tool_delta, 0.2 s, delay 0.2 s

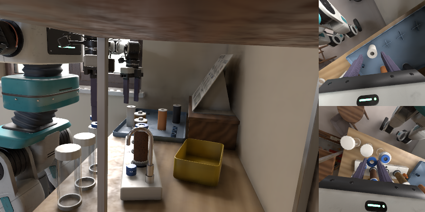R -165 177 651, 0 100 0, -10 0 99, 39. L -130 238 1189, 0 100 -1, 52 1 85, 70. Base. Camera 381, 1 21 98, 100 -5 0

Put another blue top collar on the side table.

R528475518501501500495 L500500500500500500500 B500500500
